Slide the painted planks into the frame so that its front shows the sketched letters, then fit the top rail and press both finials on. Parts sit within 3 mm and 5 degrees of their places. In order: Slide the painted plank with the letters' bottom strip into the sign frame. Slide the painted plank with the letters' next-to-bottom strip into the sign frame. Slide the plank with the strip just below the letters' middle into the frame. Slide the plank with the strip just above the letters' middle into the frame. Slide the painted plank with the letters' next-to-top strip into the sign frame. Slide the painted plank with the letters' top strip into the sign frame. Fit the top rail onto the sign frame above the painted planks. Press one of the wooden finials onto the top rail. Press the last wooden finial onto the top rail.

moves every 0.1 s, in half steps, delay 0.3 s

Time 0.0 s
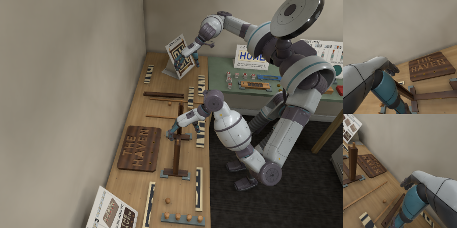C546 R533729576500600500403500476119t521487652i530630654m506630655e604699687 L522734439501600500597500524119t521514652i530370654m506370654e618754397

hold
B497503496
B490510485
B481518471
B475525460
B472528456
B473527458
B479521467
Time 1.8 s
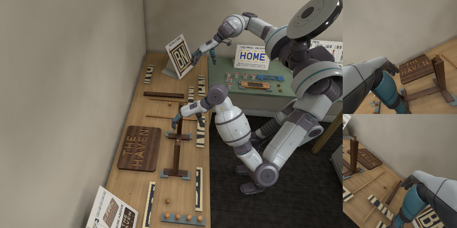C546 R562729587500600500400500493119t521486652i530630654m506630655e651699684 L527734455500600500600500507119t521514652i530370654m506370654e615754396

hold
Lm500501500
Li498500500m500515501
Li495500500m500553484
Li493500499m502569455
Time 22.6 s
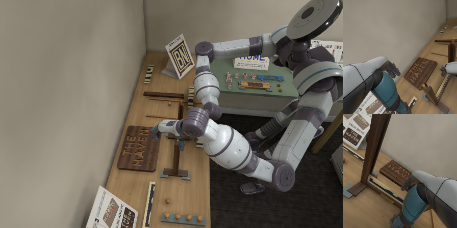C546 R534782470498600498400498502059t522505654i522614655m508554593e559707587 L501714410500600500586500448096t522500653i529384655m506384654e612722374

R560542604509514496500i500492493e524520564 Lt500491500i500510500m500505500
R545538600511516498500i500497496e524518556 Lt500498500i500504500m500505500
R532532590511514498500t500501497i501498496e521512549 Lt500498500i500504500
R518524565509510499500t500501498e515506536 Lm500501500
R512518540506506498500t498501498i500499498e510504522 Lt500490499i500508499m500503499
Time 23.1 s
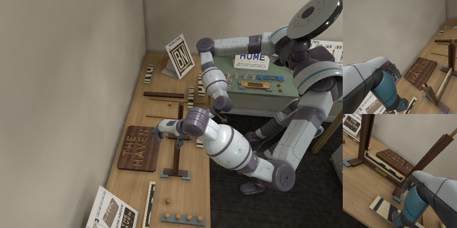C546 R555793498499600502400499508042t522515648i522600649m508554593e566712607 L501714410500600500586500448065t522484653i529399655m506399655e612722374

R505506518t500500499 Lt500499500i500501500m500501500
Lt500501500
R500502500t501500500
Lt500501500
hold
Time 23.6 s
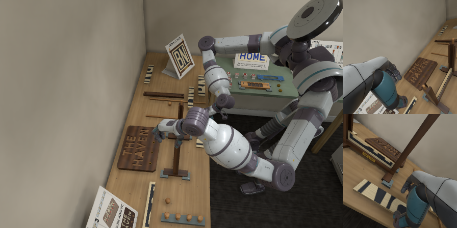C546 R558797508500600505401499513040t521517645i522599647m508554593e568713613 L501714410500600500586500448057t522480653i529404655m506402654e612722374

hold
R500510500
R500524500499500498500
R501540502
R498546501499498498500e505520497
R500540500e502514496
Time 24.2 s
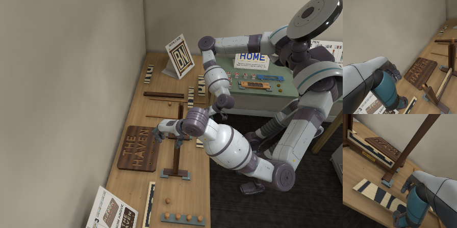C546 R558798508500600506401500513039t522517645i522599647m508554593e569715612 L501714410500600500586500448060t521482653i529402655m506402654e612722374

R498524501500500500500t501502497i501499497
R501516502t502505491i502495491
R501514502t502508489i502492489
R501514502t501509492i502491493
R500514500t500510496i501491497
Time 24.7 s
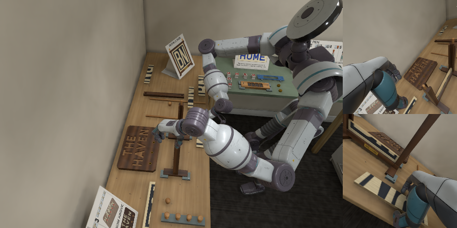C546 R558808508502600506401501512035t523520641i523596643m508554593e570718612 L501714410500600500586500448060t521482653i529402655m506402654e612722374

R500510500t500501502i500498500m500500499
Rt500508501i501491498m500500496
Rt502517498i503484495
Rt502520496i503482494m500500496
Rt502520494i503480492m500500496
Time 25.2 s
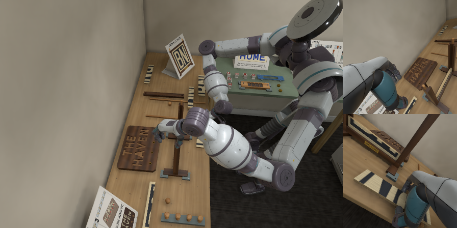C546 R558810509501600505401501512027t524525636i525591636m509554592e570720612 L501714410500600500586500448060t521482653i529402655m506402654e612722374

Rt502520491m500500496
Rm500500496
Rm500500496
R500492500
R500480500i503481493m500500496
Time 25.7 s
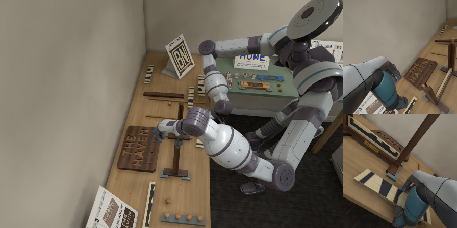C546 R558811509501600505401501512025t524526634i525590635m509555585e570720612 L501714410500600500586500448060t521482653i529402655m506402654e612722374

R500462500e493476504
R500452500e492470506
R500456500m500501498e493474504
R500470500
R500484500
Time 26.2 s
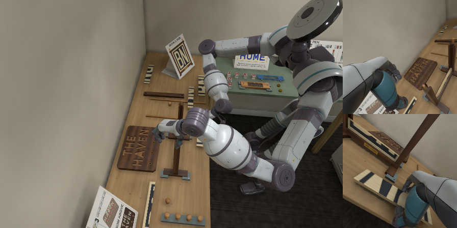C546 R558805509501600505401501512025t524526634i525590635m509555580e569716612 L501714410500600500586500448060t521482653i529402655m506402654e612722374

hold
hold
hold
R501488497506496501500
R501472494511488502500
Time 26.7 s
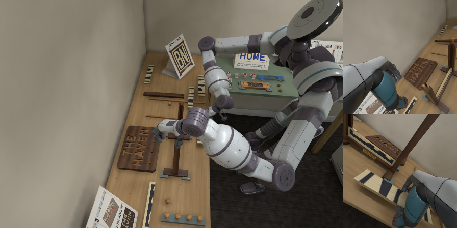C546 R558800509501600505401501512026t524526634i525590635m509556578e569714613 L501714410500600500586500448060t521482653i529402655m506402654e612722374

R504444488515478504500e478454478
R507420481522470507500e470434467
R508396473524464508500e465414456
R512384468528460505500e467402455
R511378466528458505500e473396456
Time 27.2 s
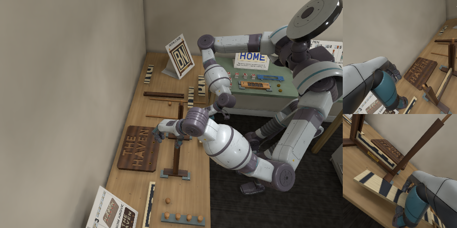C546 R559786506495598519400496494026t524526634i525590635m509556578e565705608 L501714411500600500586500448060t521482653i529402655m506402654e612722374

R508376466528458505500e478390457
R508378466528456503500e486386458
R505378465530456502500e494386463
R501376463532456500500e501386466
R500380464532456498500e509386467
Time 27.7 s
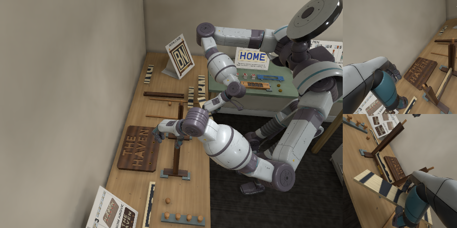C546 R560757499480591536409497458026t524526634i525590635m509556578e558678597 L501714410500600500586500448060t521482653i529402655m506402654e612722374

R497384463534458496500
R494386466535458498500t503519494
R493394468535458498500
R489398469537460497500e522414475
R485404471538460496500e525418473
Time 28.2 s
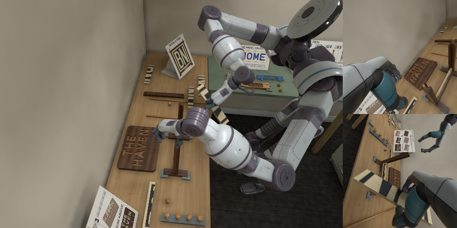C546 R559722490460576552436518425026t525526634i525590635m509556578e560649588 L501714410500600500586500448060t521482653i529402655m506402654e613722374

R483408471539462498500e525428469
R481416472540462499500e523440465
R479418473542462498500e523444465
R476424475542464498500e523448465
R473430477542466501500
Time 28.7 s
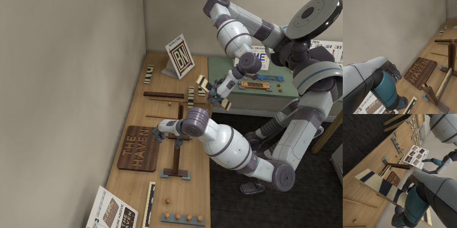C546 R554699483443558558463545419026t525526634i525590635m509556578e567629580 L501714410500600500586500448060t521482653i529402655m506402654e612722374

R469436480543466503500
R467440479544466504500
R462446480545466506500
R459450482544466509500 L500498500t500498500i500502500m500502500
R456458481544466509500e519470475 L498486501t500495500i500506500m500505500
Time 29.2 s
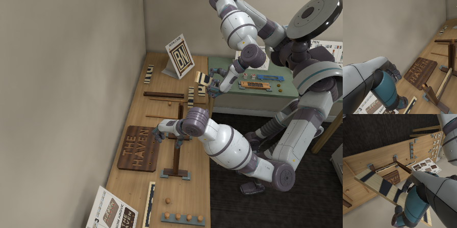C546 R546679477424535555488575435026t525526634i525590635m509556578e572617571 L501714410500600500586500448060t521482653i529402655m506402654e612722374

R453464484543464510500e519472478 L496470505497500499500t500491500i500509500m500508500
R448472484541464511500 L495442511493502497500t500489500i501510500m500510500
R442478486541462514500 L498418516488500496500t500490500i501506500m500506500
R436490488539462515500 L510398522482490495500t500497500i500506500m500505500
R431502487537460516500e480530516 L521390524478476496500t500497500m500504500
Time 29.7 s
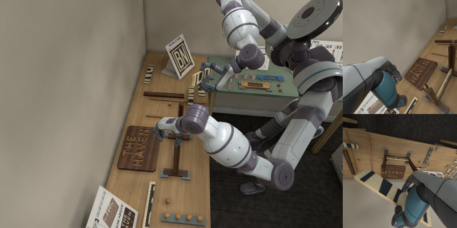C546 R531667470406507533497596471026t525526634i525590635m509556578e577610565 L501705411501600497585497448040t522472653i530413655m506412655e609718375

R425516485533456516500e471544529 L529402521484460501500t500498499i500503499m500501499e487422487
R418534483528454517500 L529426519493450507500t501490498i500507498m500503499e508436476
R417554477521454517500 L527450515500446514500t500499500i500499500m500501500e524450467
R421578469514454517500 L523470520503448519500t500497500i500502500e522476475
R432600467506460513500 L518492527507450524500t499504501i500497501e515506487
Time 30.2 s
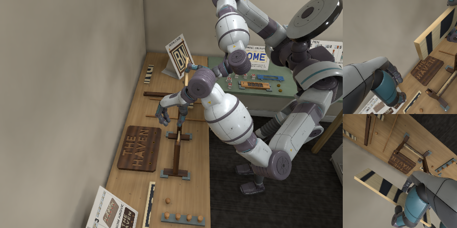C546 R513668465401489499489599497026t525526634i525590635m509556578e573616568 L506682416504599485596492473028t522466652i530419654m506416654e603699374

R448610463498466508500 L511512538509452528500e511526498
R469620458493474504500 L509542552509454528500e508542504
R490618456492480503500 L508562562508458526500t500501500i500499500
R507608457492486503500 L506576563507468522500
R516590463494492502500 L505574557504478517500
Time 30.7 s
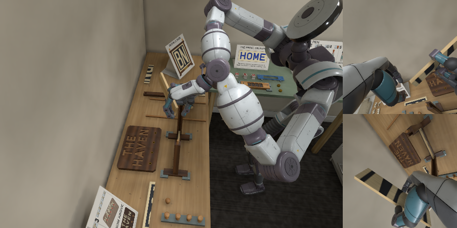C546 R497693454408479467479598496026t525526634i525590635m509556578e563634571 L510682425487599490597515520030t521467653i530418655m506416654e607701371

R518564473 L505556543501486509500
R515540483497498499500 L503534527499492503500
R507518493 L501514512
L501506504
hold
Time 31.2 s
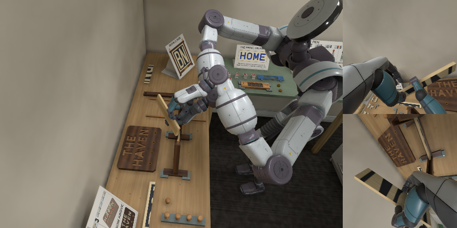C546 R499713445410476462478597491026t525526634i525590635m509556578e558650564 L511697438476596489588526539030t521467653i530417654m506416654e606713375

hold
hold
L496510501498502501500
L491522501496504501500t500499500i500501500m500501500
L487538499494504499500t500495500i500505500m500504500
Rt500519494 L483548497494504499500m500504500e512512492
